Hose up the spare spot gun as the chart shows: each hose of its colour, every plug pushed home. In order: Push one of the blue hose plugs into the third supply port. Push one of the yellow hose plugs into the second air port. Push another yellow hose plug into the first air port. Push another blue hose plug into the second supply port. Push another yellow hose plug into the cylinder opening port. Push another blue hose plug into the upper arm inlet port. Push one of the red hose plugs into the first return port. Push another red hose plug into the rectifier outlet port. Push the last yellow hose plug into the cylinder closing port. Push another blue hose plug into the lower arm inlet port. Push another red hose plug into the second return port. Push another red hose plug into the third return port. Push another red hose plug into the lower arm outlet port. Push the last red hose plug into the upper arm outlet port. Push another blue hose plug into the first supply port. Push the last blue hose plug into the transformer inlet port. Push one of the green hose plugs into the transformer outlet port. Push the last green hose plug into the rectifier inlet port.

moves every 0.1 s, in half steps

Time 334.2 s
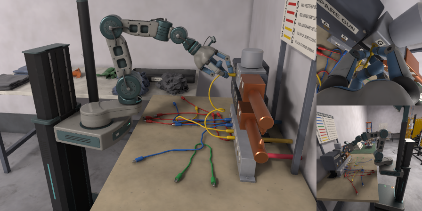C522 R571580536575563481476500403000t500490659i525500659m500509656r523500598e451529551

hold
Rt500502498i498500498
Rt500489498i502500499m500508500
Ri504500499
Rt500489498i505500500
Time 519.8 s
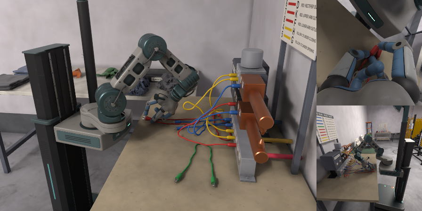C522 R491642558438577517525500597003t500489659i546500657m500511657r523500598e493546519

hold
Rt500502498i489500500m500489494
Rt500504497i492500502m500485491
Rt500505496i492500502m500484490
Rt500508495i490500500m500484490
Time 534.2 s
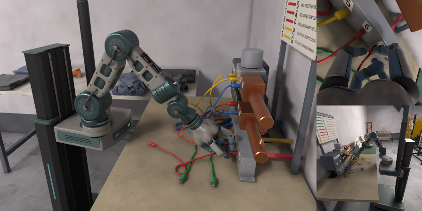C522 R560638473569572496494500400026t500478658i528500657m500522657r523500598e467538487

R463468502501500502500
R448454498
R431444494500500504500
R420440493502498508500
R413440498501496511500
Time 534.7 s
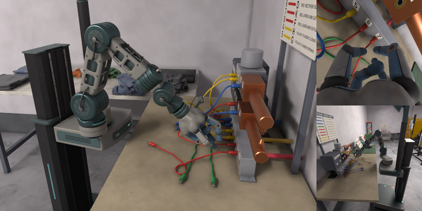C522 R545625473567574496494500400026t500478658i528500657m500522657r523500598e449531490

R409444505500496515500
R409452518501492522500
R411460532502486528500
R411468546500484533500
R413472556499482536500
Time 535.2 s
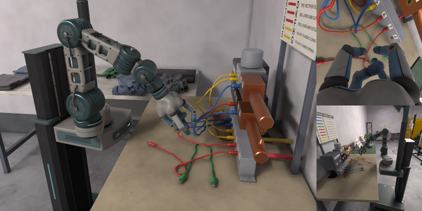C522 R523614477554584501502500400026t500478658i528500657m500522657r523500598e425528498

R419476564498480538500e457502507
R427480567497476537500
R447486575496472530500
R473492585495466527500
R499498598495460522500
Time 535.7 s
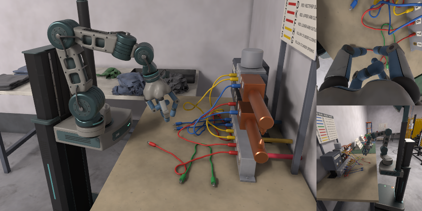C522 R504609496527596506523500403026t500478658i528500657m500522657r523500598e418529498

R517502607496458515500
R525502612495456513500
R526504612494454511500
R527504611493454510500
R526504612493454510500
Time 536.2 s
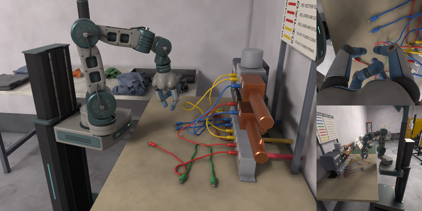C522 R509610527510599508562499422026t500478658i528500657m500522657r523500598e437528498

R527506611493454510500
R528508608494456507500
R538510601495458504500
R549516592495462503500
R563526583496466502500
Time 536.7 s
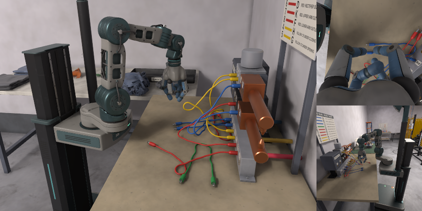C522 R519613554501600503588500452026t500478658i528500657m500522657r523500598e461529512

R573530576500468500500
R579532569502470499500
R581534566501470497500
R584534558501474497500e577538557
R586532544501478497500
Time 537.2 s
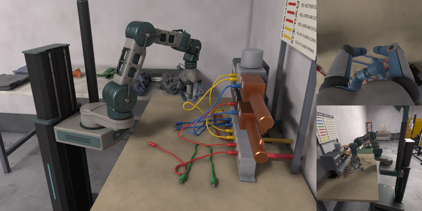C522 R539621573499600503598501478026t500478658i528500657m500522657r523500598e484536530

R589530516501484497500
R592530495501490497500
R589530478
R581532471
R563534475
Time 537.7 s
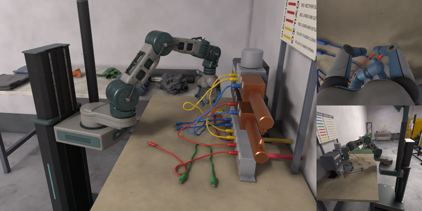C522 R562630573499600503599501487026t500478658i528500657m500522657r523500598e501546537

R543536482
R522530490
R509520496
R501510497
R499504498502500499500
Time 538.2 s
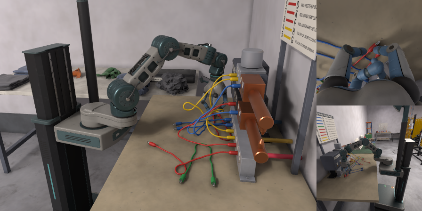C522 R568636570500600503599501487026t500478658i528500657m500522657r523500598e506550538

hold
hold
R500498500
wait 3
R501498497
hold
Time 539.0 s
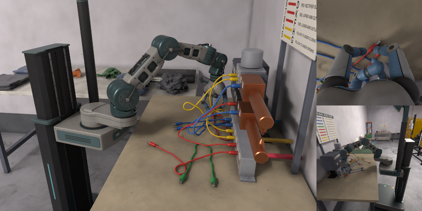C522 R568636570500600504599500487026t500478658i528500657m500522657r523500598e506550537

hold
hold
Rt500504500i510500500m500496500
hold
Rt500504500i510500500
Ri511500500
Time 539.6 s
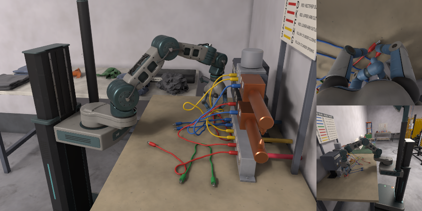C522 R568636570500600504599500487019t500481658i537500657m500519657r523500598e506550537

hold
hold
hold
hold
hold
R500506500
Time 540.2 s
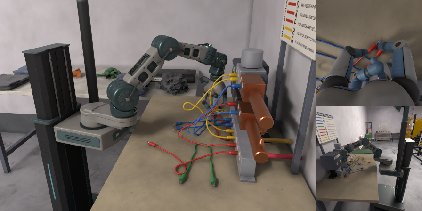C522 R568636570500600504599500487017t500482658i545500658m500518657r523500598e506550537

R500512500
R498518501500498500500
R498522501499496498500
R500522500
R500520500
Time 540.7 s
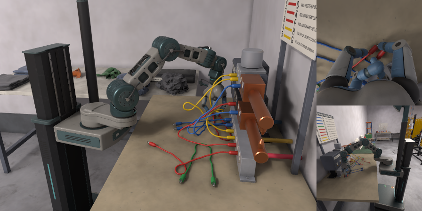C522 R568641570501600504599500488017t500482658i545500658m500518657r523500598e507552538

R502514499
R500508500
Ri499500500
R499504498i498500500
Ri498500501
hold
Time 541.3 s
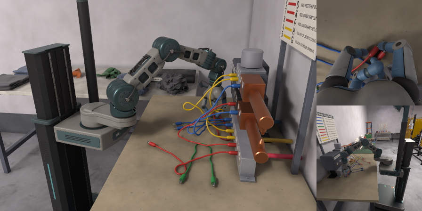C522 R568643570501600504599499488017t500482658i545500657m500518657r523500598e507552538

Ri498500501
Ri498500501
hold
Rt500502500i498500500m500498500
Rt500508500i499500499m500489497
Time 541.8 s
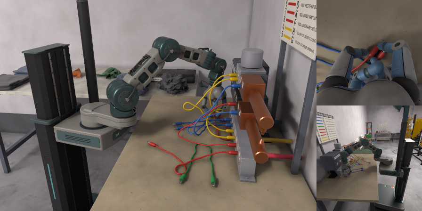C522 R568642570501600505599499488017t500482658i545500658m500518657r523500598e507552538

Rt500508500
Ri500500499m500489497
Rt500505499i500500499m500489496
Rt500508497m500488495
Rt500511495m500486493
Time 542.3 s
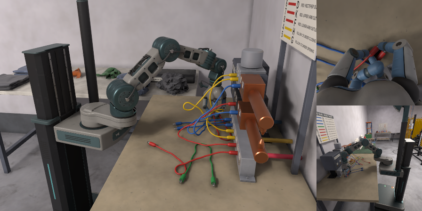C522 R568643570501600504599499488005t500487659i545500657m500511657r523500598e507552538

Rt500514493i500500501m500484491
Rt500516491i499500502
Rt500517490i498500503m500484490
hold
hold
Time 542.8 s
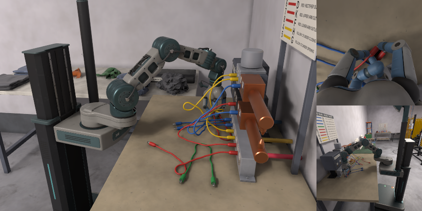C522 R568642570501600504599499488004t500489658i545500658m500511657r523500598e507552538

Rt500502498i500500498m500489494
Rt500504498i501500497m500485492
Rt500505497i503500497m500484491
R499502503t500509496i502500498m500484490
R500498509t500512494i501500500m500484490
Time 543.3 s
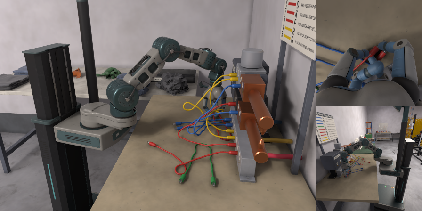C522 R568643570501600504599500488004t500487659i547500656m500510656r523500598e507552538

R502492519t500515492i499500501
R503488525500500500500
R502486532503500501500
R500488538
R500490547502498499500
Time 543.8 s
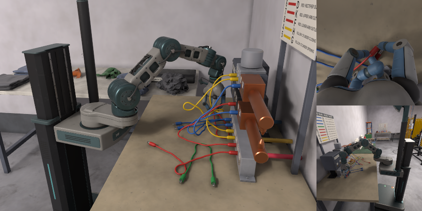C522 R569640576500600505599500488004t500488658i547500657m500510656r523500598e508552542

R500494553
R498496558502496499500e508516532
R497498561502494499500
R498498563502494499500
R496500563502494499500
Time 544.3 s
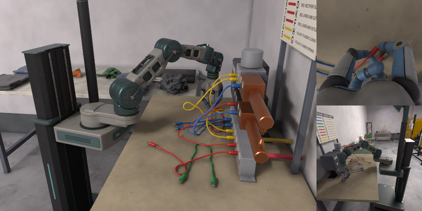C522 R568639593501600506600500492004t500488658i547500657m500510656r523500598e510556551

R496500563502494499500
R495500560502494499500
R491502561503492501500
R489502562503492501500
R487502561502492499500
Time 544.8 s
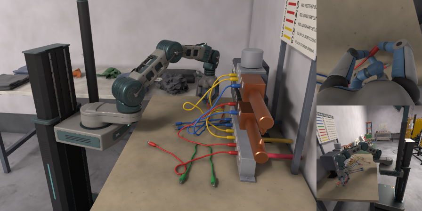C522 R566639610500600508600500499004t500488658i547500657m500510656r523500598e511559561

R486500560502490499500
R486500560502490499500
R488502559503490501500
R487502557504490500500
R490502549504492498500
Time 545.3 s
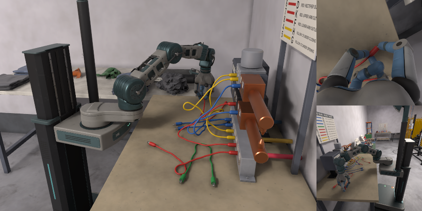C522 R563640626499600510600500508004t500488658i547500657m500510656r523500598e512562571

R492502535502496499500
R495500522500496500500
R498500510500498500500
hold
hold
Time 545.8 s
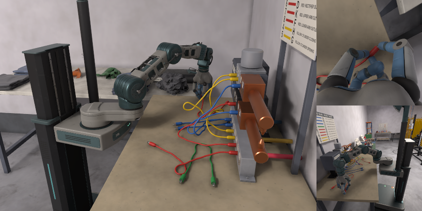C522 R562640631499599510599500510004t500488658i546500657m500510656r523500598e511564575

R501502497510500502500
R501504497521500501500
R502506490537500503500
R500508491551500505500e518496415
R499508489559500508500
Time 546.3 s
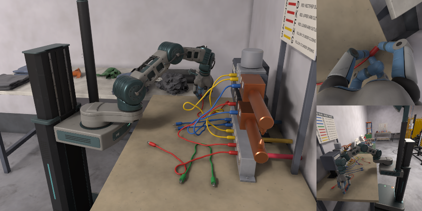C522 R562641631498594533599499510004t500488658i546500657m500510656r523500598e513562563

R499510489559498508500
R499506494547500507500
R500504496531500505500
R498502496517500503500
hold
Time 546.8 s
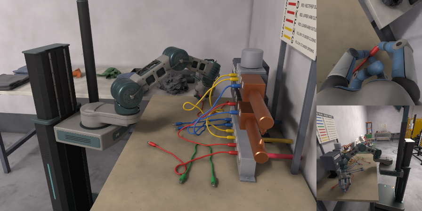C522 R562643630494577563599500510004t500488658i546500657m500510656r523500598e517565550

hold
hold
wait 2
R500500500
R500502500
hold
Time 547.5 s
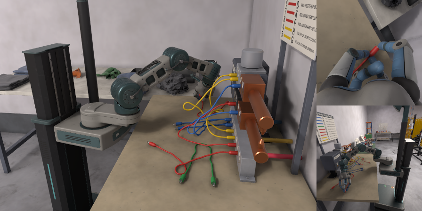C522 R562643630494577564599500510004t500488658i546500657m500510656r523500598e517565550

R500502500
hold
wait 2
Rt500505498i493500502m500487493
Rt500507497m500486492
Rt500509496i493500502m500485491
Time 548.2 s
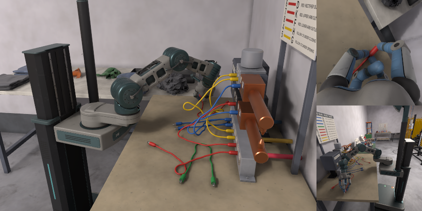C522 R562643630494577564599500510004t500487659i543500658m500510656r523500598e517565550

Rt500512495i493500502m500484491
Rt500515493i493500502m500484490
Rt500517491i492500501
hold
hold
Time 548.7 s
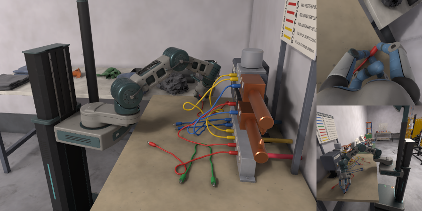C522 R562643630494577564599500510003t500489659i541500662m500511657r523500598e517565550

hold
Rt500503498i514500500m500486494
Rt500504496m500486493
Rt500506495i515500500m500485492
Rt500510493m500484490
Rt500514492i501500500m500484490
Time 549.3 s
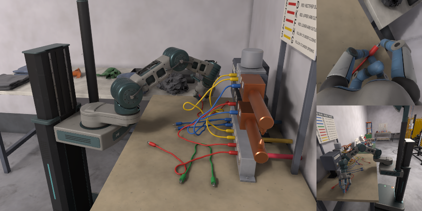C522 R562643630494577564599500510004t500486658i556500662m500509656r523500598e517565550

Rt500518491i497500500m500484490
hold
hold
hold
R500498500510500502500
R501498497521500501500
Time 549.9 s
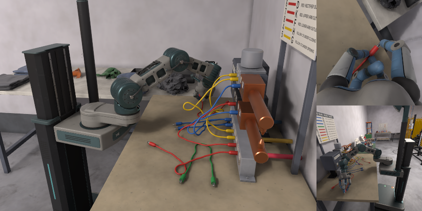C522 R562643630493574567599500510003t500487658i553500662m500509656r523500598e518566549

R502500495525500502500
R498500496523500502500
R499500498514500502500
hold
hold
hold
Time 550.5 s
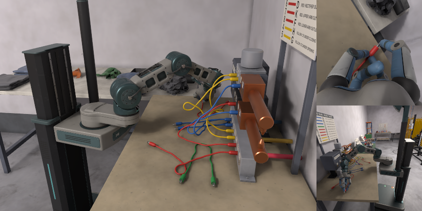C522 R562642630492564576599500510003t500487658i553500662m500509656r523500598e520569545

Rt500506498i481500497m500489494
Rt500508497m500485491
Rt500511496i482500497m500484490
Rt500515494i484500497
Rt500517493i485500497
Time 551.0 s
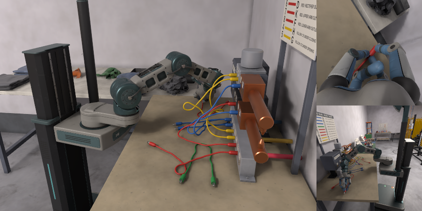C522 R562642630492564576599500510003t500489659i532500659m500510657r523500598e520569545

Rt500518491i485500496
Rt500519488i485500495m500484490
hold
hold
R500498500t500501498i501500501m500490496
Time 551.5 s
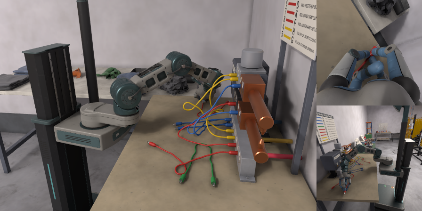C522 R562642630492564576599500510003t500490659i522500656m500511656r523500598e520569545

R500492500t500501497i503500502m500487494
R498482501t500502496i506500503
R495466498t500506495i507500503m500486492
R489450494497502499500t500510495m500485491
R472444487491510500500t500515494i502500500m500484490
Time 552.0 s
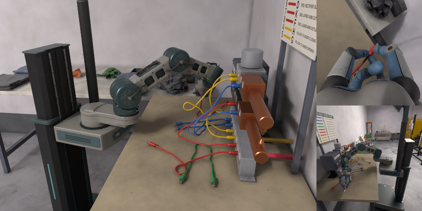C522 R560634629494565575600500508003t500486658i529500660m500508656r523500598e518565544

R454444482484516499500
R435448475478522499500
R427452470474526501500
R420452466473528504500
R420454466473528504500
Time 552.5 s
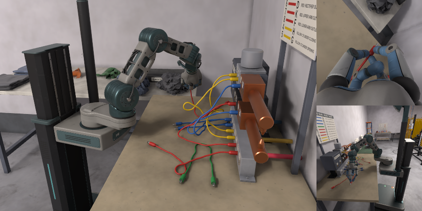C522 R543621621508579560599500486003t500488658i528500659m500509656r523500598e494542538

R423454467471528505500
R425456467472528506500
R429458460477526506500
R433462452483524506500
R442466441489524505500
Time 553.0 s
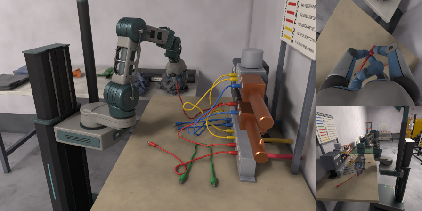C522 R524611610517589542593500463003t500488658i528500659m500509656r523500598e473531530

R448470431493522503500
R450474426496520502500
R451474423498520501500
R451474423498520501500
R454474424498520501500
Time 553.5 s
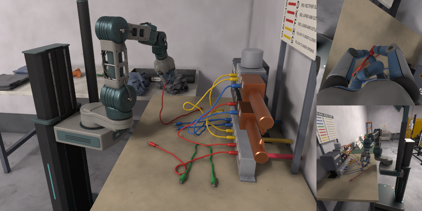C522 R511604590524590536584500445003t500488658i528500659m500509656r523500598e456528511

R454476424499520503500
R454476424499520503500e445506429
R451474423498520501500
R451474423498520501500
R457476423499520503500
